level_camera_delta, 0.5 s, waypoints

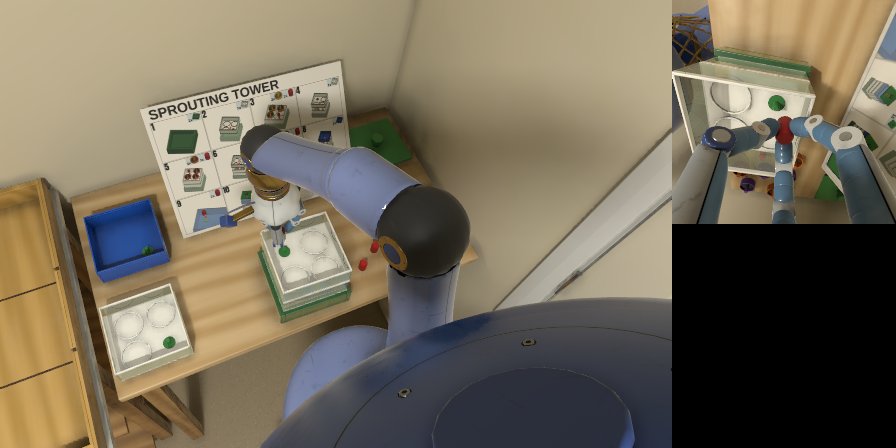R -31 876 484, 9 100 1, -3 -1 100, 12, tips 0 -14 146, 13 7 146, -11 6 146. Base. Camera 1047, 7 86 50, 100 -9 0

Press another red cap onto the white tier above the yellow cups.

R506524491499490500489t500515492i481489488m519490488
